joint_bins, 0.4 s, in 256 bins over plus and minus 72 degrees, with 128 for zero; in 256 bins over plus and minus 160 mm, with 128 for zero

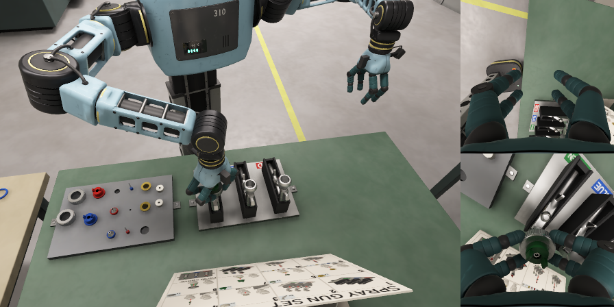R joints 98 35 -109 99 -86 75 130, 474 -124 118, 0 0 -100, -38 92 0, 29, tips 19 -22 108, 19 22 109, -19 20 109, -19 -20 108. L joints 62 96 -55 121 -86 90 21, 381 401 216, 9 -1 -100, 99 -9 9, 49, tips 19 33 131, 19 -33 131, -19 -33 131, -19 33 131. Torso joints 770. Base. Camera 830 -237 715, -59 26 -77, 40 92 1

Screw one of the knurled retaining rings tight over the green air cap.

128 128 128 128 128 128 129 74 128 122 130 128 137 132 128 138 132 128 119 132 128 128 128 128 128 128 128 113 128 128 128 128 128 128 128 128 128 128 128 128 128 128 128 128
